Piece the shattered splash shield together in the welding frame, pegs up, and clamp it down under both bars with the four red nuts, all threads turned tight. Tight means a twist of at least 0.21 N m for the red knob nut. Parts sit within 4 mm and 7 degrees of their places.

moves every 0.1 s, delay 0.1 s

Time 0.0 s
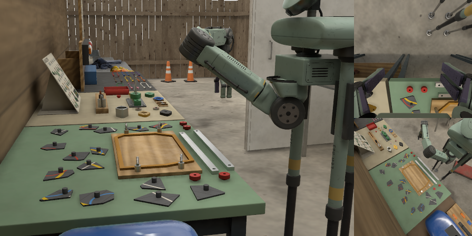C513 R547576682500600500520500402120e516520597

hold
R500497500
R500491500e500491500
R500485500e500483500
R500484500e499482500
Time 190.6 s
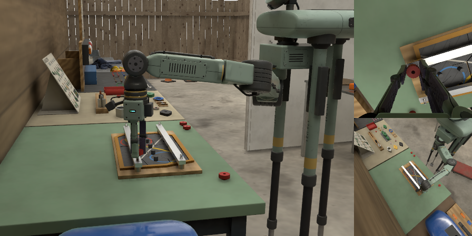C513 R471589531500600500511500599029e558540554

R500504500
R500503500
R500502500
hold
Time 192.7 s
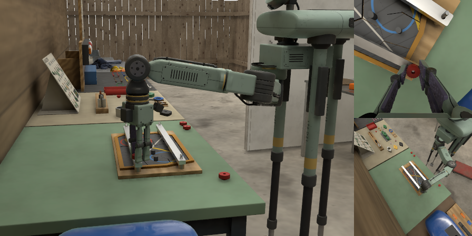C513 R472592531499600500554500416029e560547551

R501502501500555499500
R501502501499556499500e499503499
R501502501499556499500
R501502501499556499500e500500500
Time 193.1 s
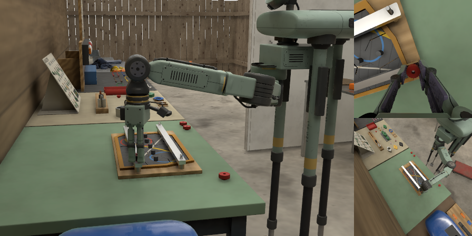C513 R473592530499600500474500404029e559549551

R500502501500556499500
R500502500500557500500
R500502500500555500500e499502499
R500502500500555500500
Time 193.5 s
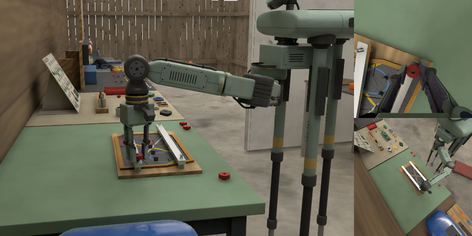C513 R472592530500600500410500456029e558550551

R500502501500556500500e500501500
R499502501500555499500
R499502501500556499500
R499502501500557500500e498502499
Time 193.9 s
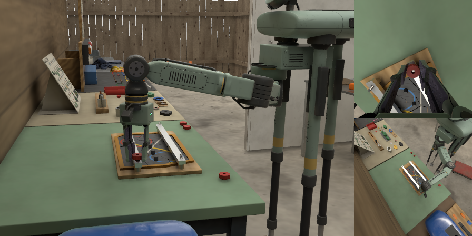C513 R472592530500600500407500536029e558550552

R499502501500553500500
R499502501500531500500
R499502501500512500500
hold
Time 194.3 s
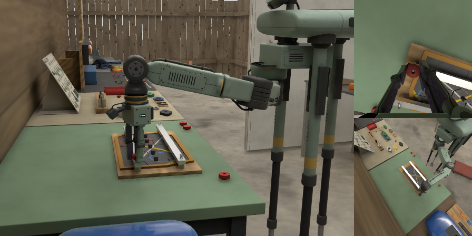C513 R472592530500600500452500588029e557551551

hold
R501502502500488500515
R501502503500474500510e503496500
R501501503500460500500
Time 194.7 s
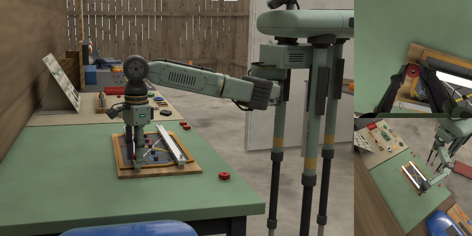C513 R472592530500600499449500586030e558551551

R501499500500449500500
R500499500500445500500e499499500
R500500500500445500500
R500500500500444500500e501495501
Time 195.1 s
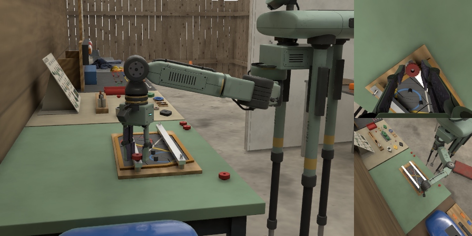C513 R472593531500600499405500533039e558551551

R500500500500445500500
R500499500500443501500
R500500500500445501500e501499499
R500500500501444500500
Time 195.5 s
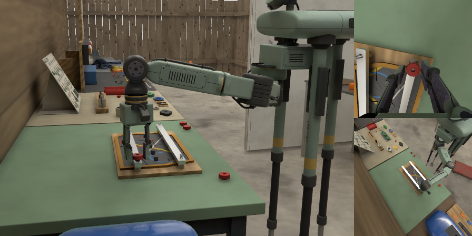C513 R472592531500600499413499451039e558550551

R500500500501444500500e500495501
R500501500500444500500
R500499500500445500500
R500499501500445500500e501495501
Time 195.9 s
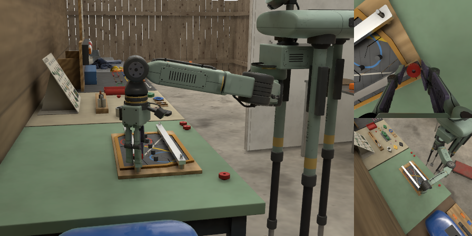C513 R472593531500600500479500402039e558548552

R500500500500444500500
R500499499500445500500
R500500500500444500500e501496501
R500500500500445500500
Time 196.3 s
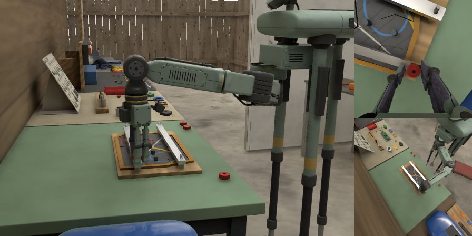C513 R472592531500600500560500420039e558547552

R500499500500444501500
R500500500500444500500e501495501
R500500500500444500500
R500499500500445500500
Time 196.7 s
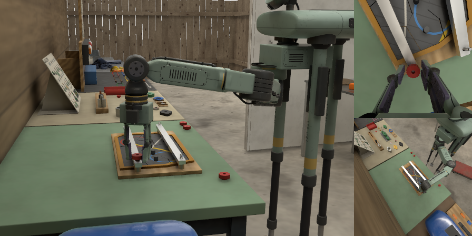C513 R472592531500600500600500491039e559545552

R500500500500445500500e501496501
R500500500500445500500
R500500500500444501500e501495500
R500500499500444501500
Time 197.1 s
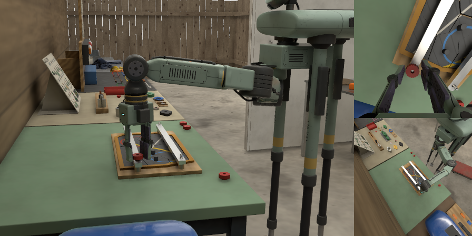C513 R472592531500600500574500568039e559544553

R500499499500448500500e501493502
R500500500500468500500
R500500500500488500500
hold
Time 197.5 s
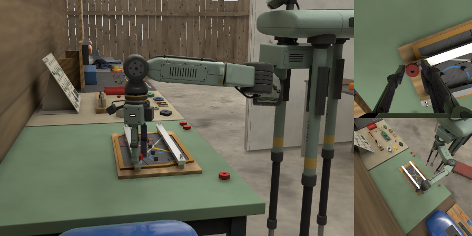C513 R472592531500600500513500599039e559541553

hold
R500500501500512500483
R500500501500526500500
R500500500500539500500e499504499
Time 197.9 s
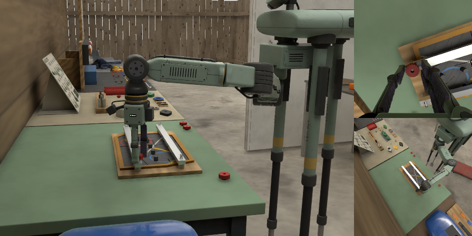C513 R472592531500600500518500598039e559542553

R500500500500550500500
R499500502500555500500e498504499
R499500502500556500500
R499500502500557500500e500502500
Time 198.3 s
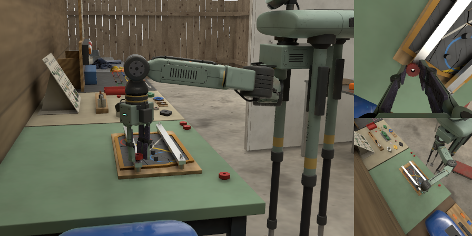C513 R472592530500600500576501565029e559544552

R499500502500555499490
R500500502500556499500
R500500502500555500500e501503499
R500500502501557500500
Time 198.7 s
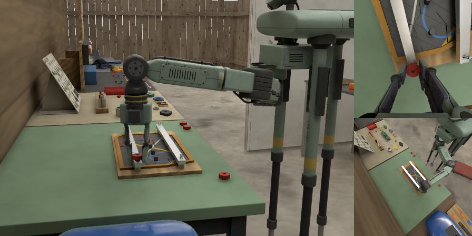C513 R472592531500600499599500486028e558546552

R500500502501557500500e499503499
R500500502500555500500
R499500502500557500500e500502500
R499500502500557499500
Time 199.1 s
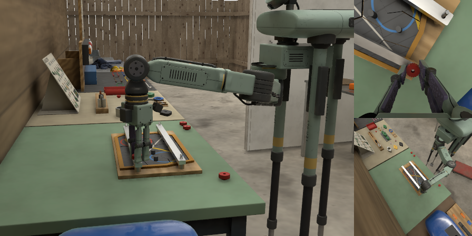C513 R472592530500600499555500417028e559547552

R500500502500557499500
R500500502500555499500e499502500
R500500502500555499500
R500500502500556499500e498502500
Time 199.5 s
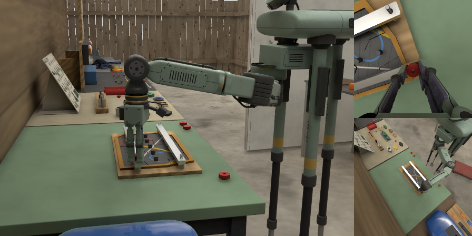C513 R472592530500600500474500403028e559548551

R500500502500557499500
R500500502500557500500e501500500
R500500502500556500500
R500500502500557500500
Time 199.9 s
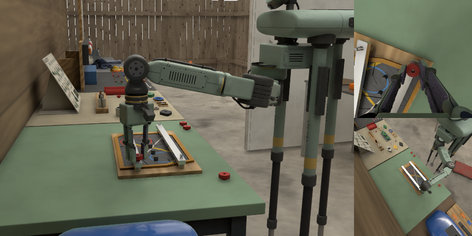C513 R472592530500600500411500455028e558549551

R500500502500557500500e501501500
R500500502500555500500
R500500502500556500500
R500500502500556500500e499501499
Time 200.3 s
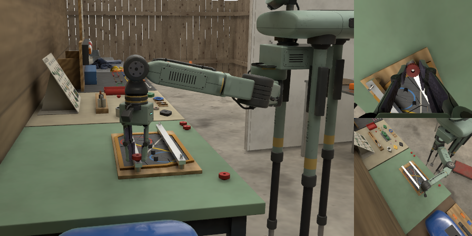C513 R472592530500600500407500537028e558550551

R500500502500552500500
R500500502500532500500
hold
R500500502500502500500
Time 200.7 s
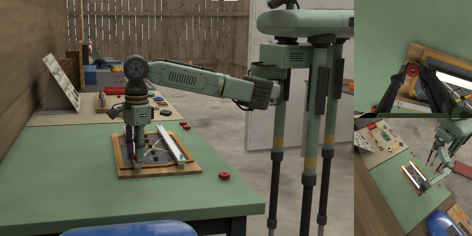C513 R472592530500600500452500588028e558551551

hold
R500500500
hold
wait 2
R500499501500488500514
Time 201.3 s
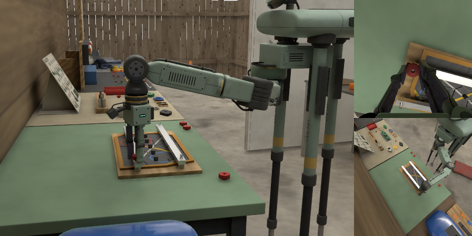C513 R472592530500600500454500589028e558551551

R500499502500475500511
R500499502500461500500e500498500
R500500501500450500500
R500500500500446500500e501498500
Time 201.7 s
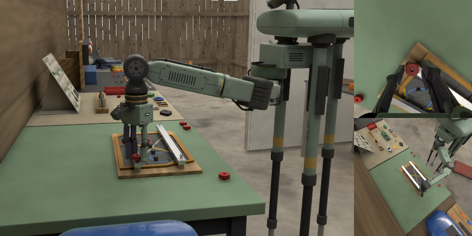C513 R472592531500600500420500560043e558551551

R500501500500444500500
R501500500500444500500e501498500
R500500500500445500500
R500500500500445500500e500497500
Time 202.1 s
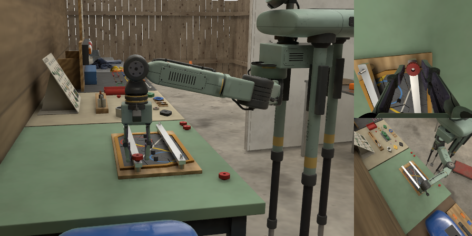C513 R472592531500600500402500480039e558551551

R500500500500444500500
R500500500500445500500e501498500
R500500500500444500500
R500500500500443500500e501497501
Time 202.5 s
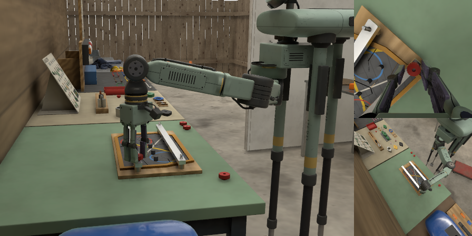C513 R472592531500600500449500414039e558550551

R500500500500444501500
R500499500500444501500
R500500500500445500500e499498500
R500500500500446500500
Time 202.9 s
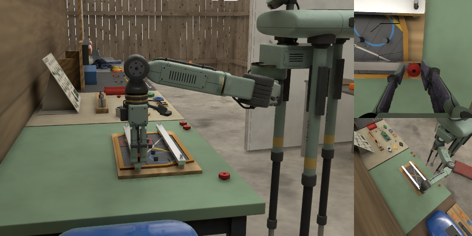C513 R472592531500600499532500405039e558550551

R500500500500445500500e501496501
R500501500501444500500
R500500499500445500500e501496501
R500499500500444501500
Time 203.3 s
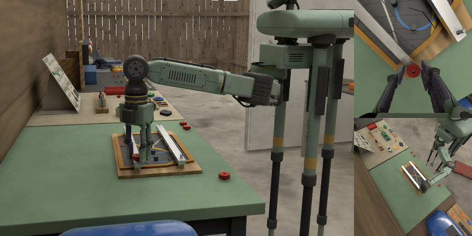C513 R472592531500600500592500460039e558548552

R500499500500444501500e502495500
R500500500500444500500
R500500500500445500500
R500501500500445500500e500496501
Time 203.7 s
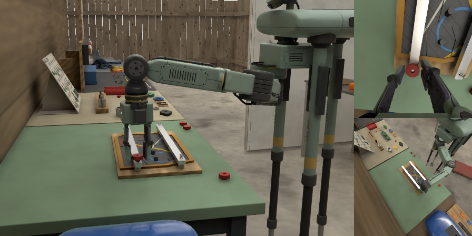C513 R472592531500600500590500543039e559546552

R500500499500445500500
R500499500500444500500
R500500500500448500500e500498500
R500500500500469500500
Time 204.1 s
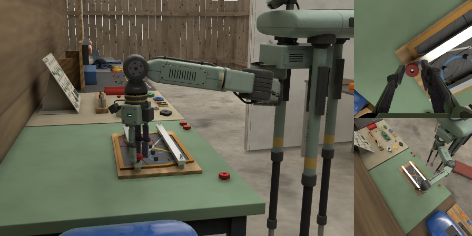C513 R472592531500600500529500596039e558546552

R500500500500489500500
hold
hold
hold
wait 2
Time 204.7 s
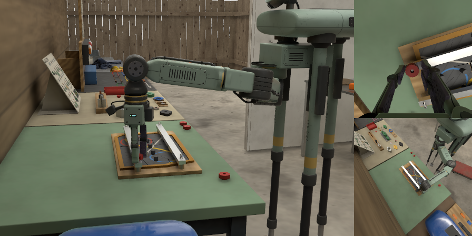C513 R472592531500600500511500599040e558545552

R501501500
hold
R500500499
hold
hold
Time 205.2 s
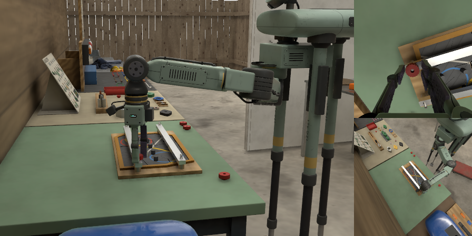C513 R472592531500600500511500599040e559545552

R500500500500512500483
R500500500500525500500e500501500
R500500500500539500500
R500500500500550500500e501501500
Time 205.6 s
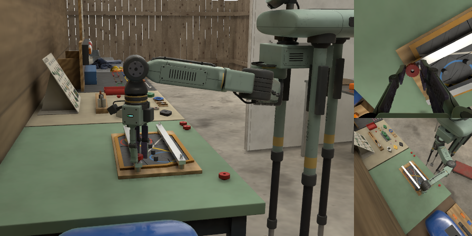C513 R472592531500600500536500593031e558545552

R500500501500555500500
R500500501500555500500
R500500501500555500500e500503499
R500500502500556500490
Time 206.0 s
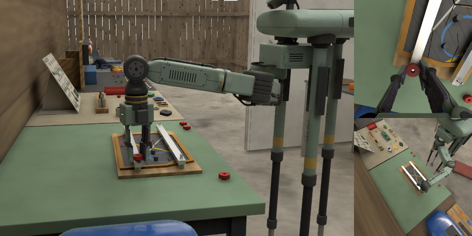C513 R472592530500600499593500537029e559547552

R500500502500555500500e499503499
R500500502500556499500
R500500502500556499500e499501500
R500500502500555499500
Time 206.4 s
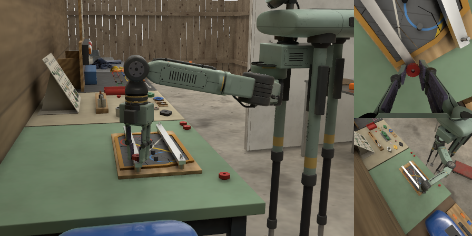C513 R472592530500600499589500455029e558549551

R500500502500555499500e499500501
R500500502500557499500
R500500502500557499500
R500500502500555500500e500501499
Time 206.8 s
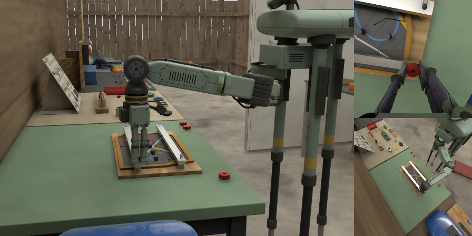C513 R472592530500600500525500403029e558549551

R500500502500555500500
R500500502500556500500
R500500502500556500500e501501500
R500500502500556500500
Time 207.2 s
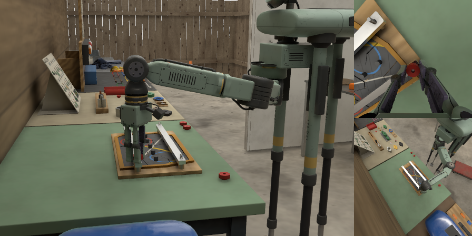C513 R472592530500600500445500417029e558550551

R500500502500555500500
R500500502500556500500e502500500
R500500502500557500500
R500500501500555500500
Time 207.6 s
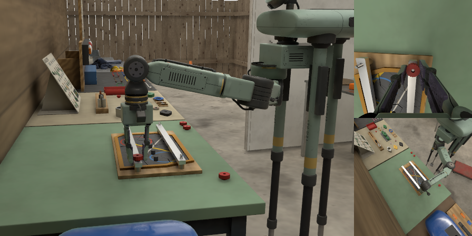C513 R472592530500600500401500486029e558551551

R500500501500555500500e501500500
R500500501500555500500
R500500501500556499500
R500500501500552499500e499501500
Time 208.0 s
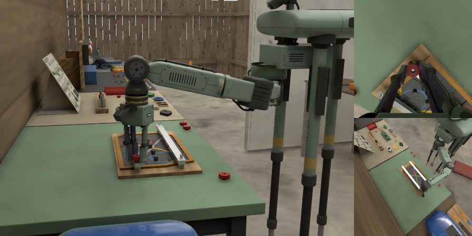C513 R472592530499600500423500564029e558551551

R500500501500532500500
R500500501500512500500
hold
hold
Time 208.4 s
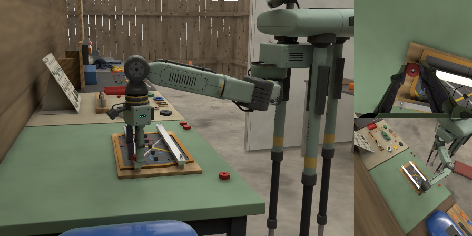C513 R472592530499600500454500589029e558552551

R500500501500488500514
R500500501500474500511
R500500501500460500500e501496501
R500500501500449500500
